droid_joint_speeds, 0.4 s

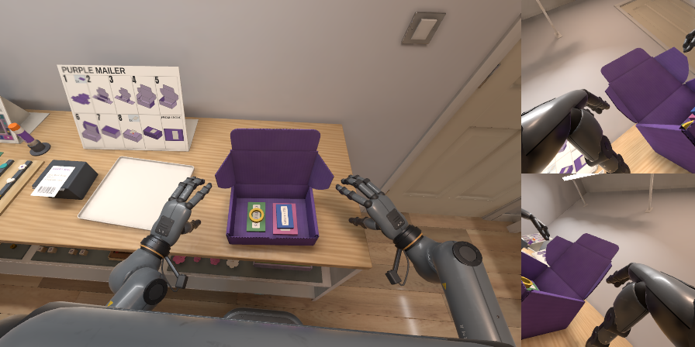R joints -33 25 7 126 111 -40 -82, 432 -209 946, 60 51 -62, 47 39 79, 96, tips 17 -13 122, 29 102 125, 6 107 124, -18 107 121. L joints -46 33 -20 136 45 9 -32, 398 189 946, 75 -25 -62, -58 19 -79, 96, tips 17 13 122, 29 -103 124, 6 -107 125, -18 -107 121. Torso joints 734. Base. Camera 123 6 1479, 59 5 -81, 8 -100 0

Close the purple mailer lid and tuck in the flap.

[0.48, 0.44, 0.06, -0.17, 0.05, -0.26, 0.43, 0.11, -0.002, 0.029, 0.005, -0.002, -0.021, 0.003, 0.000, -0.022, 0.000, 0.001, -0.019, 0.001, -0.12, 0.17, -0.03, 0.16, 0.17, 0.20, -0.15, 0.00, 0.000, 0.000, 0.000, 0.000, 0.000, 0.000, 0.000, 0.000, 0.000, 0.000, 0.000, 0.000, -0.002, 0.000, 0.000, 0.000]
